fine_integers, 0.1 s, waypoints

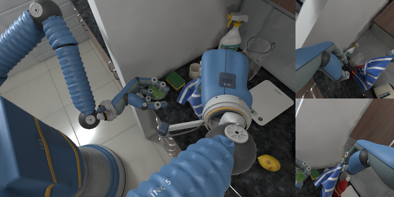R 783 -243 372, 36 35 -86, 61 61 50, 0, tips 25 64 198, 42 80 200, 11 82 200, -18 69 90. L 685 -123 168, 76 -59 -27, -61 -79 0, 38, tips 27 -43 198, 42 -107 200, 11 -107 200, -18 -64 107. Camera 488 -458 865, 17 46 -87, 85 -52 -10
78334,-24316,37170,10972,26355,7092,0,2525,6361,19832,4182,7999,19982,1144,8156,19999,-1850,6851,8966,68498,-12292,16799,21154,-7306,15985,3796,2656,-4295,19780,4187,-10709,19972,1115,-10652,19950,-1831,-6423,10675

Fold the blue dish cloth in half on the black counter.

78359,-24386,37075,10930,26353,7101,0,2994,9891,18401,3716,6405,19297,914,6457,19072,-1847,6856,8956,68535,-12333,16820,21229,-7248,15962,3859,2653,-4301,19793,4197,-10645,19998,1141,-10667,19982,-1846,-6468,10602
